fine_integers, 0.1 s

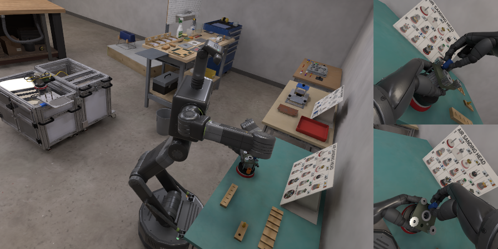R 411 16 962, 0 0 -100, 99 14 0, 11, tips 15 33 125, 24 59 126, 6 59 126, -10 41 60, -22 40 55. L 380 18 896, 16 -98 -8, -99 -16 0, 58, tips 18 -15 128, 26 -90 128, 3 -87 131, -13 -118 118, -31 -109 99. Base. Camera 105 -1127 1840, -9 82 -56, 97 21 14
41102,1610,96162,-20546,-23725,20,1113,1496,3325,12487,2449,5935,12611,646,5940,12595,-965,4084,6004,-2235,4030,5479,38000,1841,89632,13937,-11827,12838,5849,1784,-1496,12790,2623,-9031,12798,273,-8659,13059,-1336,-11832,11762,-3066,-10881,9941,0,0,0

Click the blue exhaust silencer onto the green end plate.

41130,1661,95789,-20553,-23724,12,0,1496,4025,12287,2349,5535,12411,641,5553,12387,-965,4184,5804,-2128,4098,5357,37995,1857,89640,13960,-11901,12836,4333,1961,-4920,12260,2546,-7574,12909,325,-7085,12841,-1345,-11850,11753,-3105,-11000,9844,10,6,2
